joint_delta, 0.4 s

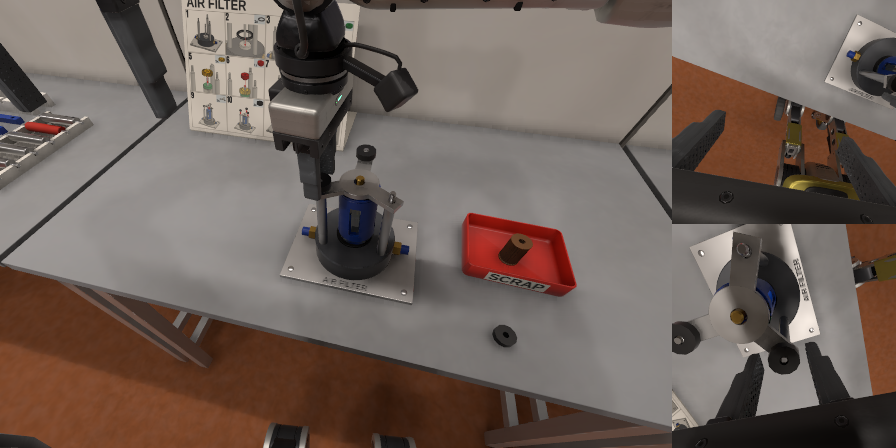R joints 109 5 -96 88 -71 86 5, 396 51 185, 0 0 -100, -97 24 0, 42. L joints -16 134 43 114 -44 89 -134, 331 229 314, 0 0 -100, 0 -100 0, 110. Torso joints 408. Base. Head 5 50. Camera 117 7 427, 64 6 -77, 9 -100 0

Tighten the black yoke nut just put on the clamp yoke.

R500500500500500500500492 B500500500 E500499
